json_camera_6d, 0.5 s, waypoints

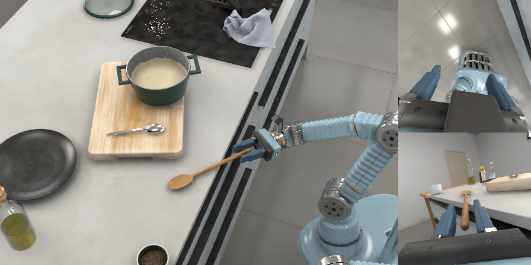R 130 65 1731, -86 27 -43, -49 -66 57, 36. L 296 451 1344, 3 65 76, -40 -69 60, 94. Camera 2284, -2 -65 -76
{"right": {"position": [0.130, 0.065, 1.731], "rotation": [0.128, -0.699, -0.703, -0.494, -0.660, 0.566], "gripper": 0.036}, "left": {"position": [0.296, 0.451, 1.344], "rotation": [-0.916, 0.320, -0.241, -0.400, -0.692, 0.601], "gripper": 0.094}}

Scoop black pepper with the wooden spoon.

{"right": {"position": [0.129, 0.066, 1.731], "rotation": [0.127, -0.699, -0.704, -0.495, -0.660, 0.565], "gripper": 0.000}, "left": {"position": [0.296, 0.451, 1.344], "rotation": [-0.916, 0.320, -0.242, -0.400, -0.692, 0.601], "gripper": 0.094}}
